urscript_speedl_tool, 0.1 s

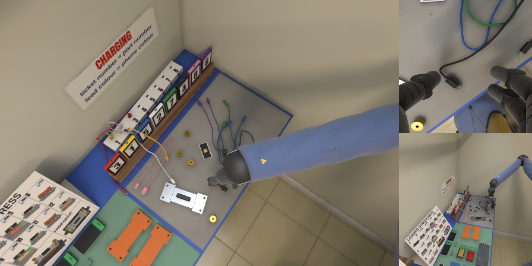R 124 999 188, 6 100 5, 98 -7 21, 72, tips 0 -48 177, 15 46 178, -15 46 178. Base. Camera 1880, 1 94 35, 100 -1 0

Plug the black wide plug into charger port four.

speedl(in_tool([-0.006, -0.040, -0.011, 0.23, -0.05, 0.70]), a=5)
rq_move(134)
set_thumb([0.000, 0.000, 0.000])
set_index([0.000, 0.000, 0.000])
set_middle([0.000, 0.000, 0.000])
set_base([0.000, 0.000, 0.00])
